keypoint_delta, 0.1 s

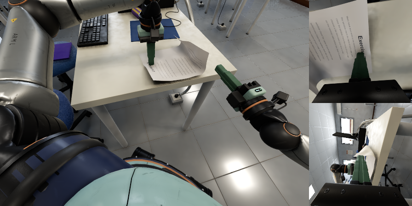R 211 273 315, -31 -1 95, -1 100 1, 0. L -14 331 429, -1 100 1, -97 0 -26, 0. Camera 1084, 0 83 56, 100 0 0

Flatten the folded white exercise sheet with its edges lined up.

R519498522 L500504500496500499504500501
